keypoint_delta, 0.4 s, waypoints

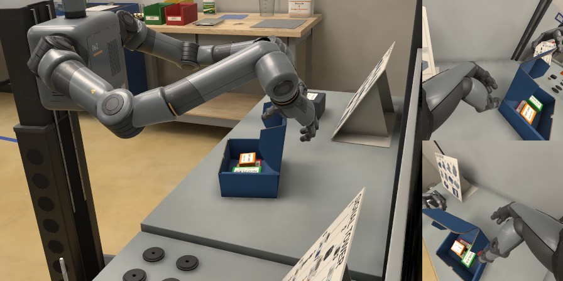R 162 428 1058, -31 69 66, 94 35 8, 86, tips 17 -4 124, 28 99 125, 6 98 125, -17 98 122. L 214 514 1409, -48 61 -63, -81 -4 58, 20, tips 17 -28 124, 25 -65 125, 6 -64 125, -14 -65 121. Base. Camera 1477, -2 41 91, 100 5 0

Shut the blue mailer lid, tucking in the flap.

R532417587478523451491545435t500492498i500507499m500508500r499508499 L499507482526532517502516517t500498500i500503500m500502500r500502500 B500500500
